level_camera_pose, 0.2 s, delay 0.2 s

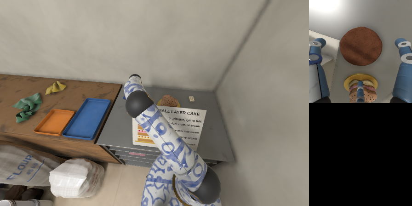R -114 670 520, 1 100 0, 29 0 96, 142, tips 0 -92 140, 79 46 141, -80 46 141. Base. Camera 754, 0 77 63, 100 0 0
R471668380501600500529500596142t500500500i500500500m500500500 B500500500

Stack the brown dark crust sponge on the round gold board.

R471670381500600500528500596142
